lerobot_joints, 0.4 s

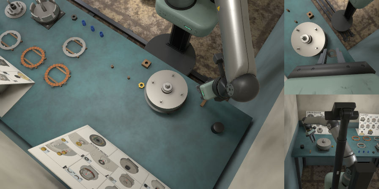R joints -37 39 8 73 -11 91 -12, 453 333 151, -21 -35 -91, -85 52 0, 28. Torso joints 485. Camera 811 318 863, -27 -19 -94, -58 81 0
{"j1.pos": -36.9, "j2.pos": 39.3, "j3.pos": 8.1, "j4.pos": 73.2, "j5.pos": -11.0, "j6.pos": 91.4, "j7.pos": -12.2, "grip.pos": 26, "t1.pos": 484.9}

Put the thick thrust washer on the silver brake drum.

{"j1.pos": -34.6, "j2.pos": 39.9, "j3.pos": 5.6, "j4.pos": 68.7, "j5.pos": -4.0, "j6.pos": 98.0, "j7.pos": -1.1, "grip.pos": 0, "t1.pos": 484.9}
